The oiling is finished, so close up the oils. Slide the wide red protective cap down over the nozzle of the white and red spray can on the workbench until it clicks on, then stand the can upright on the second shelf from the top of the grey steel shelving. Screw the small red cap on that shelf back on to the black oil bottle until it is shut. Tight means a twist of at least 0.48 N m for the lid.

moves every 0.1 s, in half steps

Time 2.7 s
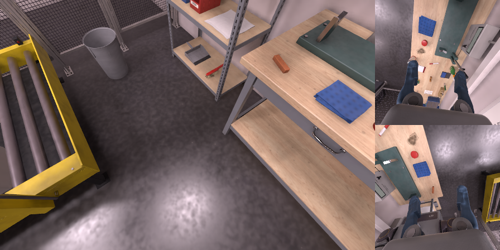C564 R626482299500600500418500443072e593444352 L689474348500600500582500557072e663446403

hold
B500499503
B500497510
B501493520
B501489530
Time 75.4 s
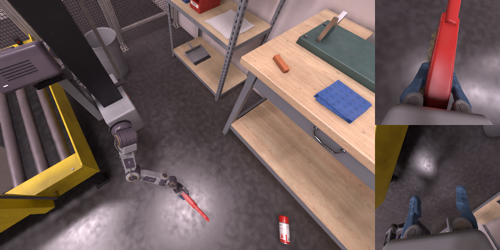C564 R315683456500600500511500599069e338628402 L498818257548574453430500428029e417745289

B463539499
B460542499
B457544499
B455547500
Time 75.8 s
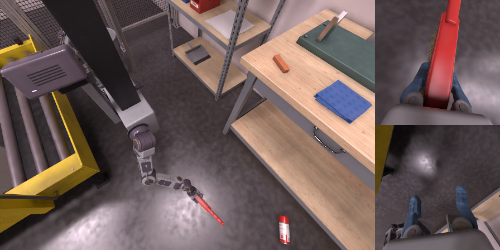C564 R341683450500600500511500599069e363628397 L523818251548574453430500429029e441745284

B453549499
B452550499
B450552499
B449553500
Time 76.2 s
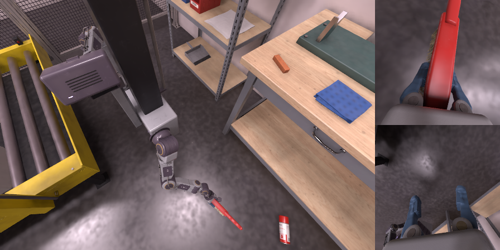C564 R371683444500600500511500599069e392628391 L553818245547574453430500429029e470745277

B449553499
B449553499
B449553499
B450553499
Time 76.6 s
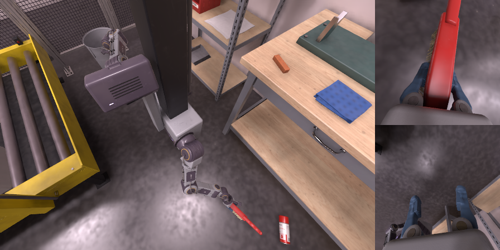C564 R402683438500600500512500599069e424628384 L584818238547574453430500429029e501745270

B451552499
B452550500
B453548500
B455546499
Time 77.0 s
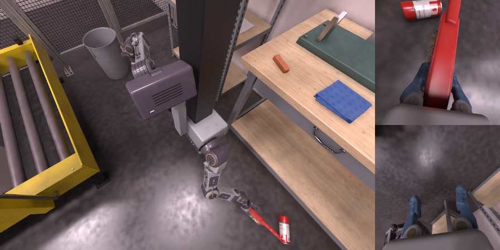C564 R432683431500600500512500599069e453628378 L613818231547574453429500429029e531745264

B458544499
B461541499
B463538500
B466535500
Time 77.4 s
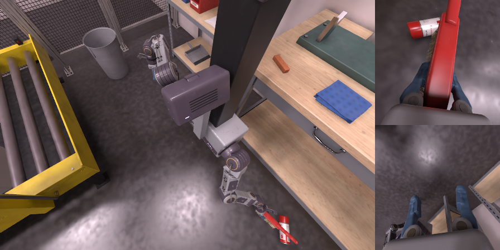C564 R456683426500600500512500599069e478628373 L637818225547574453429500429029e555745259

B470532499
B474528499
B477524500
B481519500
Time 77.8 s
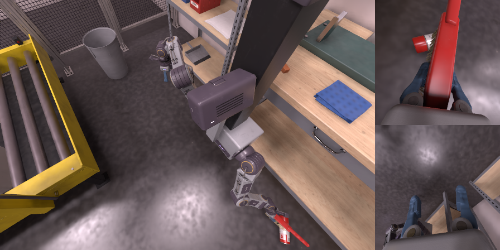C564 R472683423500600500512500599069e495628369 L652818222547574453429500429029e572745255

B485515500
B490511500
B494507500
hold
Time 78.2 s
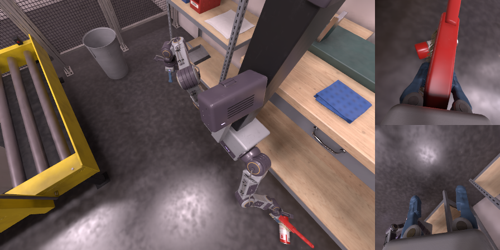C564 R477683422500600500512500599069e501628367 L658818221547574453429500429029e579745253

hold
hold
hold
hold
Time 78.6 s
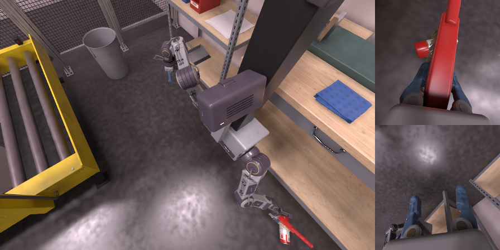C564 R477683422500600500512500599069e501628367 L657818221547574453429500429029e579745253

hold
hold
hold
L488494496495496504500
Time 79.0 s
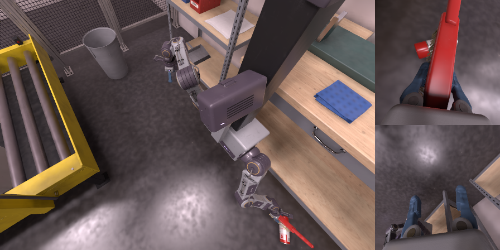C564 R477683422500600500512500599069e502628367 L657818221547574453429500429029e579745253

L475488490490490507500
L458482482483484513500
L443480476480480518500
L434476475478478521500
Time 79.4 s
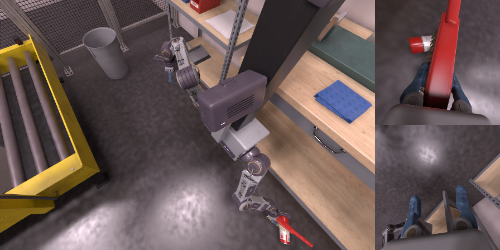C564 R477683422500600500512500599069e502628367 L650815218546574450437488424029e574742250

L434474475475476521500
L440474474475474521500
L444476472474474523500
L447476472474474523500
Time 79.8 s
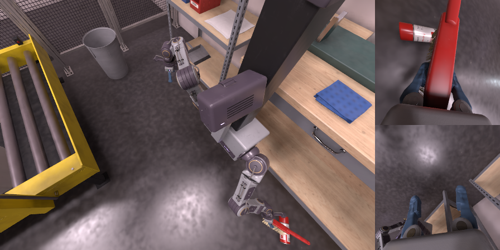C564 R477683422500600500512500599069e501628367 L640811214544572446452469418029e566735244

L449474471474476523500
L454474475475476521500
L457474477475476521500
L462474478475476521500
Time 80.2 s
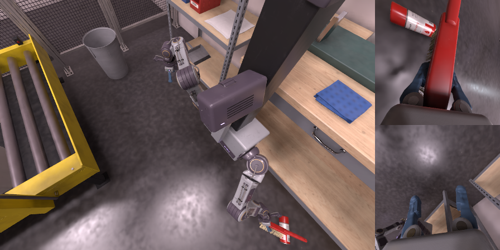C564 R477683422500600500512500599069e502628367 L632807210543569442469451418029e563728239

L468474479474474523500
L475474480474474523500
L482474484475474521500
L489472487475476521500
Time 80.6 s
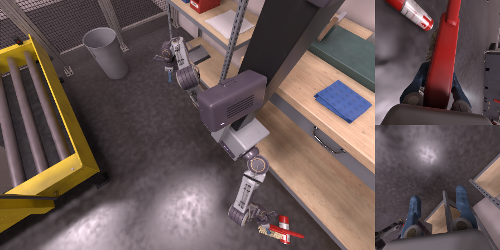C564 R477683422500600500512500599069e502628367 L628803207543566439489437423029e562722235

L496472492475476521500
L500472493475478524500
L503470492474478526500
L507470490474478526500
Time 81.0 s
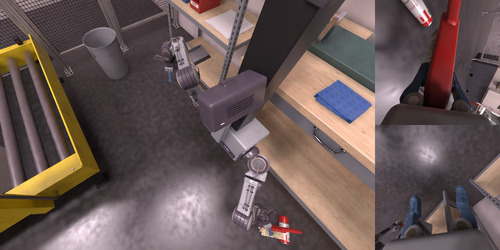C564 R477683422500600500512500599069e502628367 L627798205542563435509426433029e565717231

L509468487474480526500
L512468484474480526500
L514468480475480524500
L519468477475478524500
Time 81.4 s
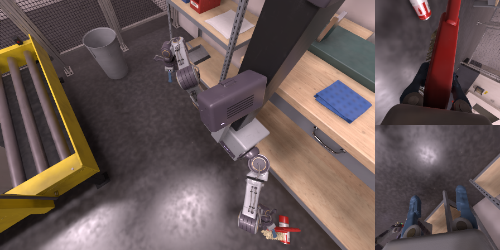C564 R477683422500600500512500599069e502628367 L629793203541560431528420447029e569712228

L521468474474478526500
L523468472474480526500
L523468472474480526500
L523470472474480526500
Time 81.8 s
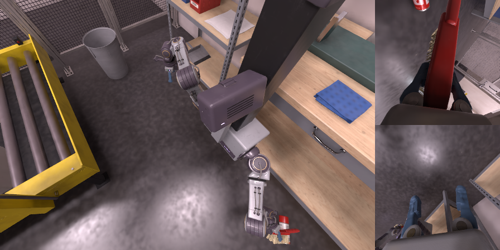C564 R477683422500600500512500599069e502628367 L633788198541556428546419464029e575707225

L523472472476478527500e538470488
L525474471477478525500
L525478471477478525500
L524482473475480524500
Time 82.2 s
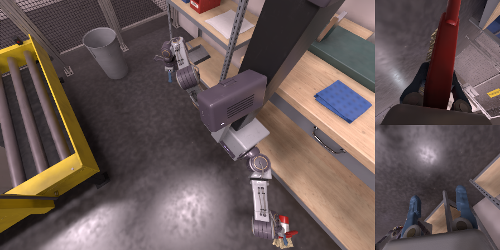C564 R477683422500600500512500599069e501628367 L637784194542552425562424482029e581703224

L522484476475480524500
L521488481474480526500
L520492482476480527500
L527496487476480527500
